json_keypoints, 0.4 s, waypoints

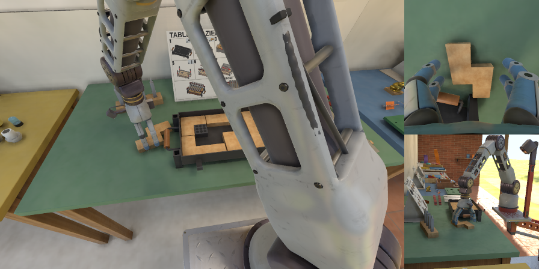R 737 332 45, 0 0 -100, 94 33 0, 115, tips 18 -66 147, 18 66 147, -18 66 147, -18 -66 147. Base. Camera 308 179 503, 65 -9 -76, -14 -99 0
{"arm": {"points": [737.5, 331.1, 164.7, 673.0, 309.3, 44.9, 800.9, 353.9, 44.5], "thumb": [18.3, -65.7, 146.8], "index": [18.4, 65.8, 146.7], "middle": [-18.4, 65.8, 146.7], "ring": [-18.4, -65.8, 147.0]}, "base": [0.0, 0.0, 0.000]}

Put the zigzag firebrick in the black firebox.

{"arm": {"points": [736.8, 330.0, 139.0, 672.3, 308.3, 19.1, 800.3, 352.8, 18.8], "thumb": [18.3, -66.4, 146.9], "index": [18.4, 65.9, 146.7], "middle": [-18.4, 65.5, 146.7], "ring": [-18.4, -66.0, 147.0]}}
